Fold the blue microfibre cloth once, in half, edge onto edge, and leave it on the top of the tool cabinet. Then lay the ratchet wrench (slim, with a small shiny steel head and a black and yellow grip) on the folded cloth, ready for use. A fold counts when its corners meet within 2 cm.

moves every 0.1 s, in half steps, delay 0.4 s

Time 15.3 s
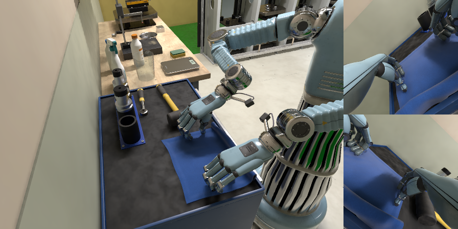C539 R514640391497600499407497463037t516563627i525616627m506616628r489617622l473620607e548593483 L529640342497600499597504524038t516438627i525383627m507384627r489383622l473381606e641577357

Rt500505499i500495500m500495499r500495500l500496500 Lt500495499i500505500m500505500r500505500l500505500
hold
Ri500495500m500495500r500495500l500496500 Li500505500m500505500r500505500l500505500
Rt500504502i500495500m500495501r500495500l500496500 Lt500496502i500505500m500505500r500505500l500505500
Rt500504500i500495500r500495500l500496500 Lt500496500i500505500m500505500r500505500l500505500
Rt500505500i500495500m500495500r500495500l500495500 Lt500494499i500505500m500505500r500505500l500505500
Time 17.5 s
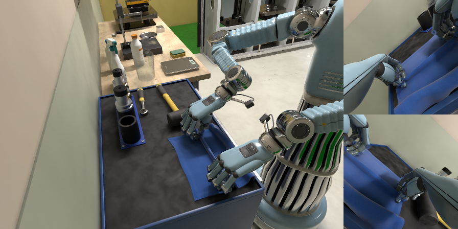C539 R514640391497600498407496463005t516572627i525593628m507594628r489591622l472595607e548594482 L529640342496600499597504524005t516428628i526407628m507406628r489409623l472407606e641578357

R494488500500500502500t502518494m500493498 L496490496500500504500t503474488
R482464497498498506500e494478502 L485466491497498512500
R474448492495498510500e490466503 L479448489495498518500i498515495
R476446495495498510500e492468501 L480446493495498518500
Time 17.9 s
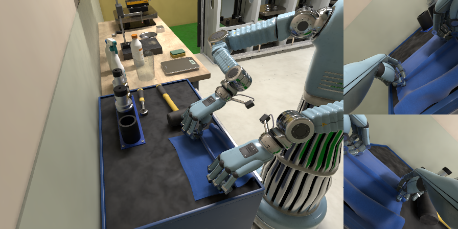C539 R514640391497600499407497463000t516576624i524592626m506592626r489590622l472593607e548594482 L529640342496600499597504524000t516422627i526406627m506405627r489410623l472407606e641578357

R484460497498498508500 L486462495497498514500
R494480500 L494482496
R498494500
hold
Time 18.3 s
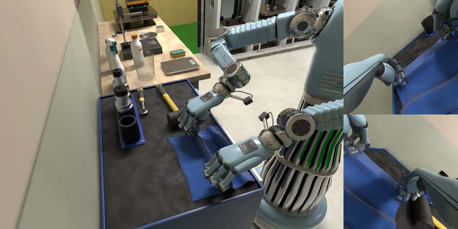C539 R510634390493600497408492462000t516576624i524592626m507593626r489590622l472593607e547590483 L526634341489599497596512525000t515422627i524406627m507405627r489410623l472407606e641576356

hold
hold
R486480497498498506500 L486478493497500510500
R469456490495498512500 L471456488493498522500
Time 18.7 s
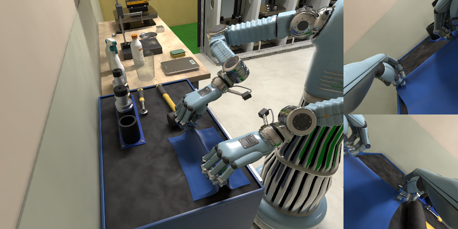C539 R508629389490599495409489461000t516576624i524592626m507593626r489590622l472593607e546587483 L524629340483598496595517525000t516422627i526406627m507404627r489410623l472407606e641575356

R457440487493496516500 L459442485490498529500
R449432487491496517500 L453436483490498533500
R447430487491496519500 L453434483490496535500e474518538
R455438489491496519500 L459444485492496534500e471520548
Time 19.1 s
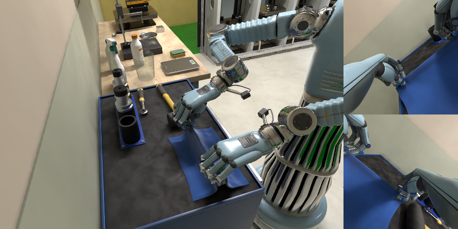C539 R506626388487599494409485461000t516576624i524592626m507593626r489590622l472593607e546586483 L521625339478597494594523525000t516422627i526406627m507404628r489410623l472407606e641575356

R486474499495496512500 L486476493495498522500e495532518
R521510509 L516510501498500508500e525538480
R547530513500500498500 L540524504500502500500e547534451
R557536518502500494500 L553534511502504492500
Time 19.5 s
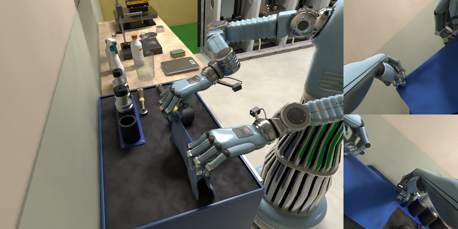C539 R494612385474596488413471459000t516577624i524593626m507593627r489590622l472593607e545582482 L510611336455588487585547525000t516421626i526406627m507404628r489410623l472407606e637578362

R565530522505498490500 L565532518505504482500
R573524525507498488500e505486518 L575528523506506474500
R573528525509498487500 L579532523508508470500
R569538522509498487500 L575540519508510468500
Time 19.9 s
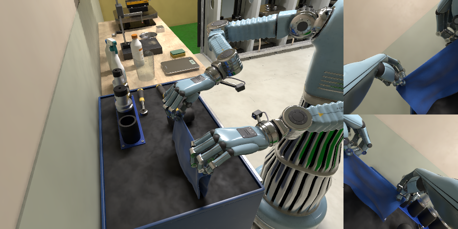C539 R500614386473595486414470458000t516577624i524593627m507593627r489590622l472593607e546583485 L514613337451586486583551523000t516421626i526406627m507404628r489410623l472407606e640584359

R559550520509498485500 L565550518508510466500
R551556517509498485500 L555556515508510466500
R541552515507498488500 L543552511506508474500
R531544512504500492500 L534546506503504482500
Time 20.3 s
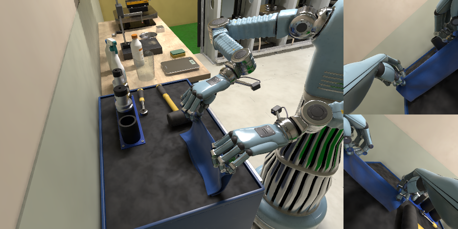C539 R515621391481598490413478456000t516577624i524593626m507593627r489590622l472593607e548582489 L530620342467594492592534521000t516421626i526406627m507404628r489410623l472407606e653579346

R523540509502500494500 L528544506501502486500
R518538507502498496500 L522540505501502490500
R510524505 L512524503
R504508502502500498500 L506508500
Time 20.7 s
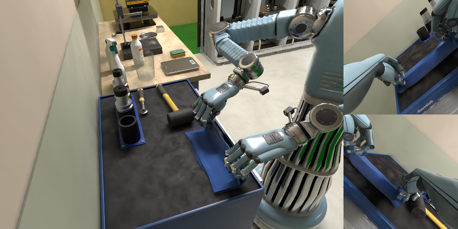C539 R526632395490599495412488454000t516577624i524593626m507593627r489590622l472593607e549587490 L541632346485599498597515517000t516421627i526406627m507404627r489410623l472407606e656570342

L504502498500500498500
hold
hold
R500500502t502518494m499493498 Li496514495
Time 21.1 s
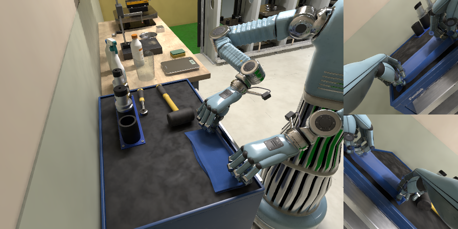C539 R529638396492600495412491453000t516577624i524593626m507593627r489590622l472593607e551591491 L545638347490600499598510516000t516421627i526406627m507404627r489410623l472407606e657571342

Rt502514497i499494498m499499499r500505500l500504500 Lt502483493i497508497m499504498r500496500l500495501
Rt501505501i501506500m500508500r500512500l500511500 Lt501497499i499495500m499495500r500489500l499489501
Rt501498504i501514501m500514501r500515500l499513501 Lt500507502i500487501m499488500r500489500l500484501
Rt500492504i501514501m500513501r500512500l500514500 Lt500510502i500487500m500488500r500488500l501488500
Rt499488503i500512500m500510500r500508500l501509499 Lt500510502i499489500m500490500r500490500l501491499
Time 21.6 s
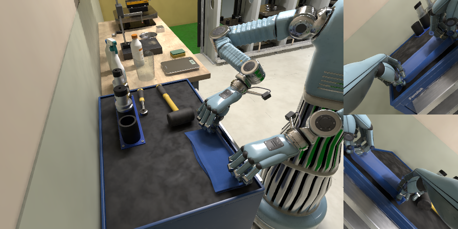C539 R529638396492600496412491453000t516577624i524593626m506593627r489590622l472593607e551591491 L545638347491600499598509516000t516421627i526406627m507404627r489410623l472407606e657571342

Rt499492502i500504500m500504500 Lt500505501i499495500m500497500
Rt500498500m501500500 Lt500501500i500499500
Ri500498500m500499500r500501500l500501500 Lt500499500i500502500
Rm500499500 Lm500501500
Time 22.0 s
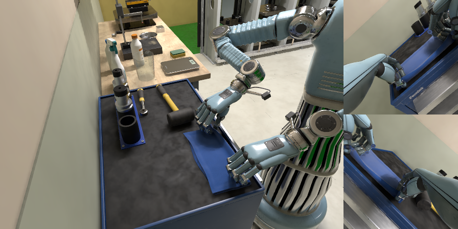C539 R529638396492600496412491453016t516574628i525607628m506607627r489606623l472608607e551591491 L545638346491600499598509516019t516429628i525393627m506393627r489396623l473392607e657571342

R500496500 L500496502i500501500
R500484500e494484500 L500480502
R502470500e492476499 L500462500
R502458500e492472498 L502446498
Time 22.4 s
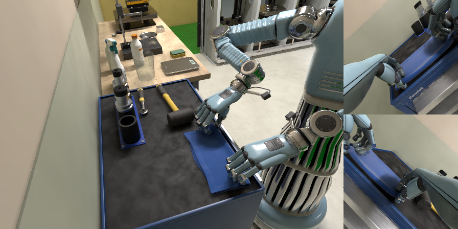C539 R529638396492600496412491453023t516569628i525609627m507609627r489609623l473611606e551591491 L545638347491600499598509516023t516430629i525391627m506391627r489391623l473388606e657571342

R502452500e490466497 L502438500
R502460500 L502446502
R500472500 L502462500
R500484500 L500480498
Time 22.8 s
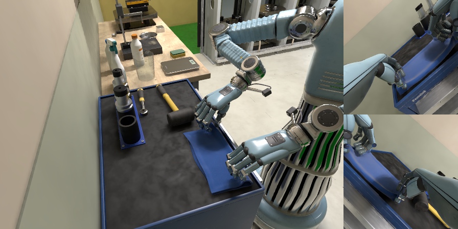C539 R529634396492600496412491453022t516570628i525609627m506609627r489609623l473612606e550588491 L545633347491600498598509516022t516430629i525392627m506392627r489391623l473388606e657568342

hold
hold
hold
hold
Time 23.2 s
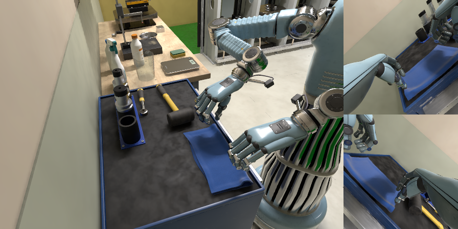C539 R529626396492600496412491453022t516570628i525609627m506609627r489609623l473612606e548583490 L545622347491600498598509516022t516430629i525392627m506392627r489391623l473388606e658559341

hold
L502500502
hold
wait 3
Ri500501500
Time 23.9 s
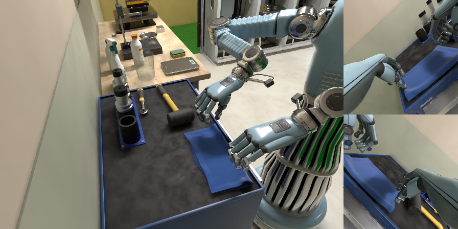C539 R529626396492600496412491453022t516570628i525609627m506609627r489609623l473612606e548582490 L545622347491600499598509516022t516430629i525392627m506392627r489391623l473388606e658558341

Rt500493501i500509502m500504501r500498499
Rt499477503i501524504m500517503r499483493l501490499
Rt500465501i500533501m500532503r500468481l504471491
Rt501467499i500532498m500537500r501460458l506456473
Rt501472496i500523497m500530497r503471462l506462465
Rt500483496i500513497r501487475l503479471
Ri500506499r501498492l502492483
Rm500502499r500499497
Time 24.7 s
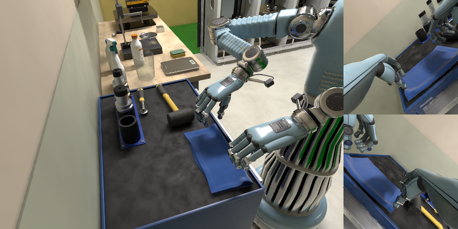C539 R529626396492600496412491453061t516551631i526631631m507625631r488592615l474600604e548582490 L545622347491600499598509516022t516430629i525392627m506392627r489391623l473388606e658558341

Ri500501500r500499497l501499495
R498498502t500504501i500494500m500494500r500500495 L502498498i500499500m500499500r500499500l500499500
R479490513500504502500t500512500i500488500m500488500 L507488484t500500498
R456480523498506504500i500489500m500488500 L516474469
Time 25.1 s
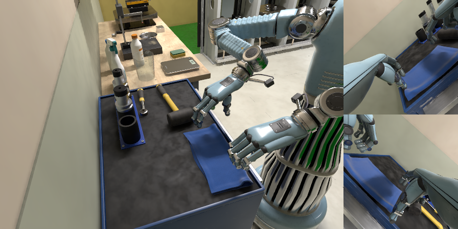C539 R529626396492600496412491453108t516523627i525654627m507655628r490563577l479562568e548582490 L545622347491600499598509516022t516430629i525392627m506392627r489391623l473388606e658558341

R438474536498508504500t500509500i500489500m500488500 L523460451
R427474546498510504500t500510501i500488500m500488500 L528454444t500502498
R421478553498512506500i500489500m500488500 L528452440
R420486557500512506500i500489500m500488500e525500542 L526454441
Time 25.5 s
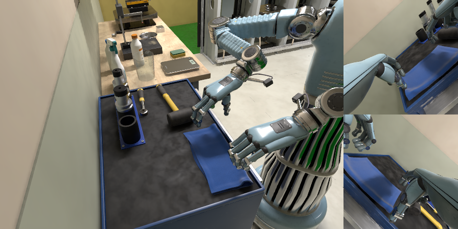C539 R527625397492600496411491454106t516527627i525649628m507649627r491563572l479561563e549581492 L545621346491600499598509515022t516429628i525391627m506391627r489390623l473388606e658558341

R422492561499514508500t500506499i500488500m500488500e524504536 L521462453
R424496563498516508500i500488500m500488500e524512534 L516474469
R426498565498514508500t500510500i500488500m500488500e524518530 L509488485
R426500565498514508500t500510500i500488500m500488500e521516523
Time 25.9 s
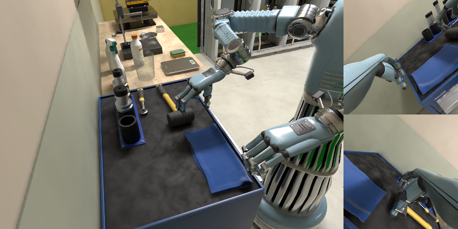C539 R511620407489599495409488461079t516538629i525634628m507634627r491563572l479561563e553575501 L551612334491600499598509515024t516432626i525391627m506391627r489390623l473387606e665550338

R426502565498514508500t500510500i500488500m500488500e515512515
R426502563498514508500t500510499i500495500m500495500
R426510561500512506500t500510499i500495500m500495500
R428522560500508504500t500510499i500497500
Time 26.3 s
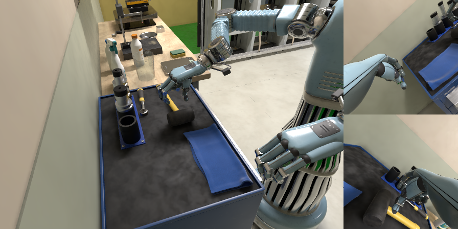C539 R494619420484599495406483470057t516545628i525619628m507619627r491563572l479561563e558577508 L554606326491600499598509516024t516431626i525391627m506391627r489390623l473387606e669549337

R434534556t500511500
R441544552t500510500e502516498
R453542541t500505501i500498499m500498499l501500499e500514496
R468532528t500504499i500495499m500496499r500500496l501500497e496508494
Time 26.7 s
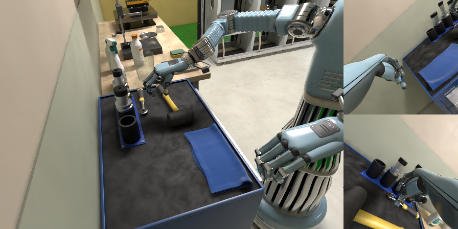C539 R477620435479598496404479480034t516558628i525609628m507609627r491563572l479561563e561580511 L554606326491600499598509516024t516431626i525391627m506391627r489390623l473387606e669549337

R485516513t500499501i501500500m500501500r499500500l501500500
Rt500502499i500501500m500501500r500500501
Rt500501499
Rt499496499m500501500
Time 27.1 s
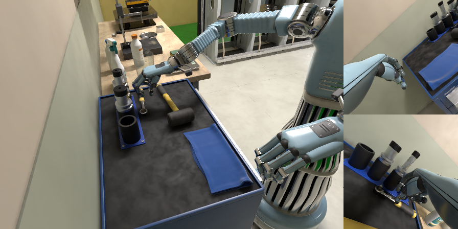C539 R463629446479598496404478481019t516571628i525606627m506606627r491563572l479561563e562582510 L554606326491600498598509516024t516431626i525391627m506391627r489390623l473387606e669548337

Rt500499499
R500500500
R496510498t500500501i500503500m500502500
R490526497
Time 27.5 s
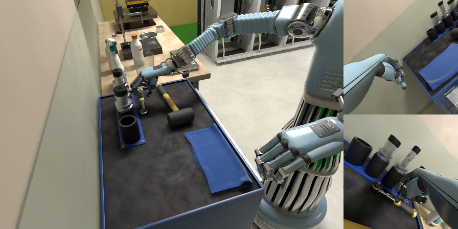C539 R461631448478598496404478481016t517573627i526606627m507606627r491563572l479561563e561583510 L554606326491600499598509516024t516431626i525391627m506391627r489390623l473387606e669548337

R486534497
R490532497500500498500t500500501
R498524500502500492500
R508514501503500484500
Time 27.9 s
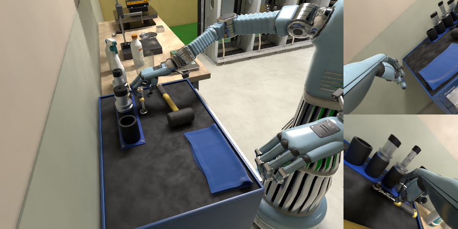C539 R461632448478598496404478481018t516571627i525606627m507607627r491563572l480561563e561584509 L554606326491600499598509516024t516431626i525391627m506391627r489390623l473387606e669548337

R516510503503500480500
R520506505503500478500
R518504505503500482500t500493499i500507501m500506501
R512506503503500490500i500507501m500507501
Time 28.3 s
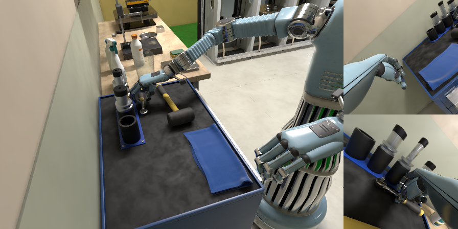C539 R459638447481598496404481481022t516570628i525608627m507609627r491563572l480561563e559586506 L554606326491600498598509516024t516431626i525391627m506391627r489390623l473387606e669548337

Ri500507500m500507500
R502504502m500503500
hold
Rt500500499i500498500m500498500
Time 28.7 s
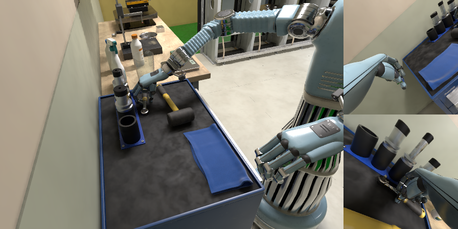C539 R462639448495600499402494480026t516569629i526611627m507612627r491563572l480561563e557578506 L554606326491600499598509516024t516431626i525391627m506391627r489390623l473387606e669548337

R500498504t500499499i500498500
R495498514
R495498522500502502500
R495498522
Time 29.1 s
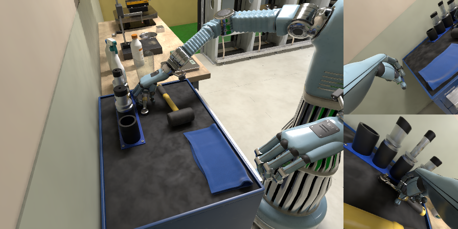C539 R463640448496600499402496480039t516563628i526618627m507618627r491563572l480561563e557577506 L554606326491600499598509516024t516431626i525391627m506391627r489390623l473387606e669549337

R497500516500500502500t500498500
R499498508
hold
hold
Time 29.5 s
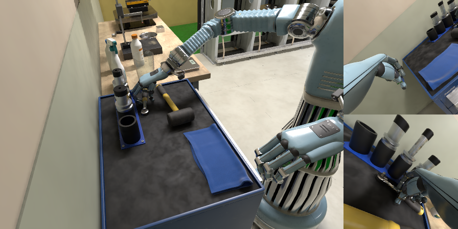C539 R462640451496600499402496481036t516563627i526617627m507616627r491563572l480561563e557577506 L554606326491600499598509516024t516431626i525391627m506391627r489390623l473387606e669549337

Rt500505499i500495500m500495500
hold
Rt500505499i500499500m500495500
Rt500504502i500502500m500495500
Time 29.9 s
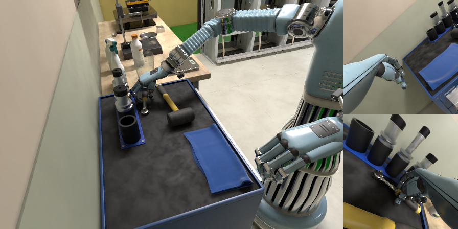C539 R461640453495600499402495481037t516563627i526617627m507616627r491563572l480561563e558577507 L554606326491600499598509516024t516431626i525391627m506391627r489390623l473387606e669549337

Rt500504500m500499500
Rt500505500
Rm500502500
Rm500501500
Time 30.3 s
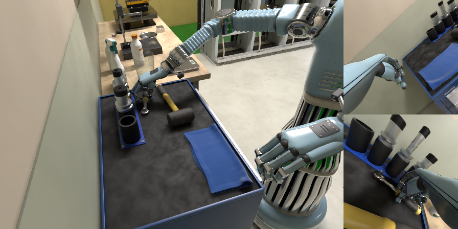C539 R461640453495600499402495481028t516568626i526614627m507612627r491563572l480561563e558577507 L554606326491600499598509516024t516431626i525391627m506391627r489390623l473387606e669549337

hold
R500500500
hold
Rt500502501i500498500m500498500r500500499
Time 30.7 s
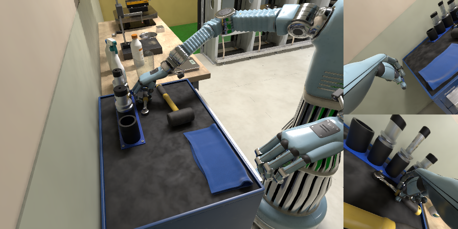C539 R461640453495600499402495481023t516574627i526615627m507611627r491563572l480561563e558577507 L554606326491600499598509516024t516431626i525391627m506391627r489390623l473387606e669549337

Rt501508498i499492499m500492498r500500497l500500497
Rt501516495i498487498m499488497r500499496l501500496
Rt501519493i498487498m499487496r500499496
Ri499488498m499487496r499500496l501500496
Rt502517490r499500496
Rr499500496l501500497
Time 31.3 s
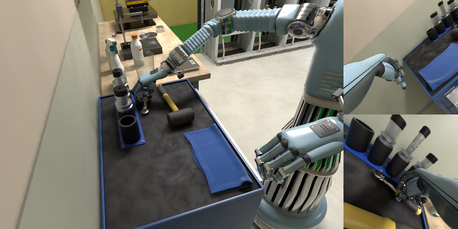C539 R461640453495600499402495481020t516575627i526613627m507610627r491563571l479561562e558577507 L554606326491600499598509516024t516431626i525391627m506391627r489390623l473387606e669549337

R504490496r500500496l500500497
R511474491t502516491r500500496l500500497
R517460485500500498500e502466506
R521450481r500501497l500501497
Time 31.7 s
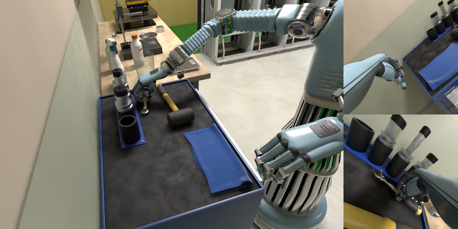C539 R461640453495600499402495481016t516577627i525610627m506608627r491562566l479561557e558577507 L554606326491600499598509516024t516431626i525391627m506391627r489390623l473387606e669549337

R519450481
R517460485
R511474491500500498500r499502498l501500499
R504488496
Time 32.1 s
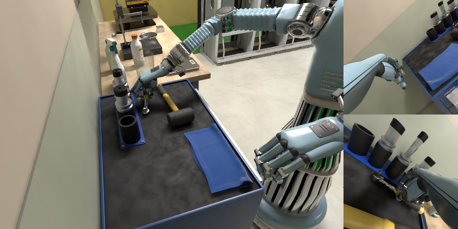C539 R463636452496600499402496481016t516576625i526610627m506608626r491561562l479561554e558574508 L554606326491600499598509516024t516431626i525391627m506391627r489390623l473387606e669549337

hold
hold
hold
R511488477498498500500
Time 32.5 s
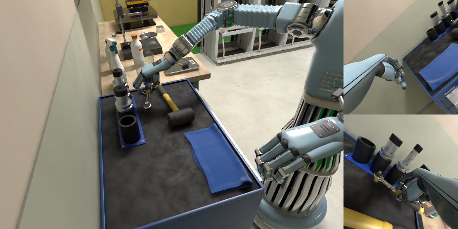C539 R466628449496600500402496481016t516576625i526610627m506608626r491562559l478562552e559570509 L554606326491600499598509516024t516431626i525391627m506391627r489390623l473387606e669549337

R525476449498496500500
R535468428500496500500
R541468418500494500500e482474475
R547474415e478470467
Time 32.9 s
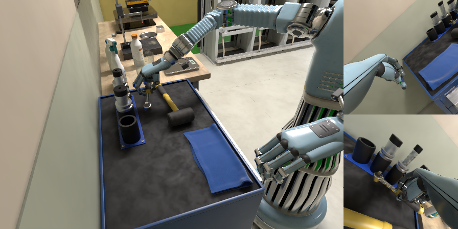C539 R466628448497600500402497481016t516576625i526610627m506608626r490564558l479562551e558569509 L554606326491600499598509516024t516431626i525391627m506391627r489390623l473387606e669549337

R553480415498496500500e476468460
R559490416498494500500
R561496416500494500500
R559502426500496498500 L502500500
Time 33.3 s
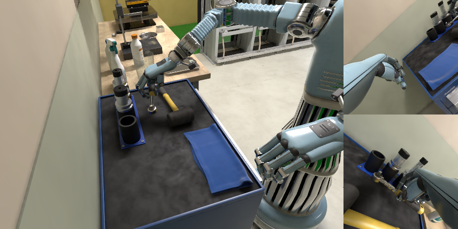C539 R473622434497600500403497478016t516576625i526610627m506608626r490564558l479562551e556566505 L554606326491600499598509516024t516431626i525391627m506391627r489390623l473387606e669548337

R550502437498496498500
R550504439498496500500
R559504428498496500500
R563504418498494500500
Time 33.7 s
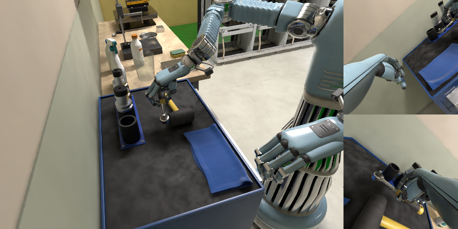C539 R486620415496600500403496475016t516576625i526610627m506608626r490564558l479562551e550558495 L554606326491600498598509516024t516431626i525391627m506391627r489390623l473387606e669548337

R565506416498494498500t503515493i498489497r499501499
R565512422500494498500
R561520428
R556528433
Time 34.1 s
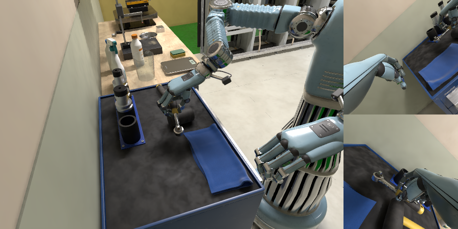C539 R498622401496600499404496473016t516576625i526610627m506608626r490564558l479562551e546566487 L554606327491600498598509516024t516431626i525391627m506391627r489390623l473387606e669548337

R556536437
R550538445
R539532458
R528530474
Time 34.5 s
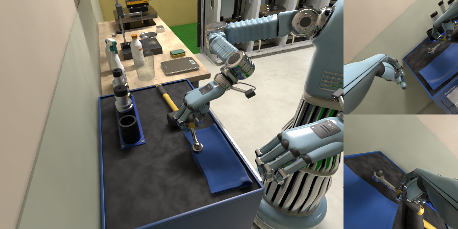C539 R511625384497600500405497469016t517576625i525610627m506607626r490564558l478562551e542583472 L554606326491600498598509516024t516431626i525391627m506391627r489390623l473387606e669548337

R515530487
R504524496
R502512500
R502502500498500500500
